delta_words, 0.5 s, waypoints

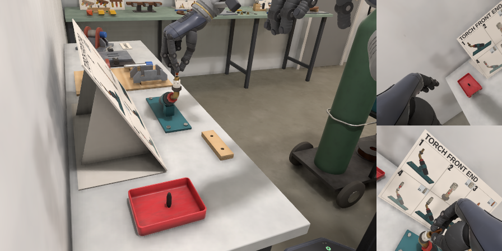R -16 239 722, -6 100 -2, -94 -6 -34, 0, tips 15 37 124, 24 51 125, 6 54 125, -10 41 59, -21 40 54. L 168 62 403, 0 100 0, 94 0 33, 96, tips 15 12 123, 21 -106 124, 4 -106 125, -13 -107 122, -28 -104 102. Base. Camera 421, 2 50 87, 100 -5 0

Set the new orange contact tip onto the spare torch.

R down 4 near 1 tipaway 0 close 1t501505498i499499499m500497499r500500501l500500500 L right 0
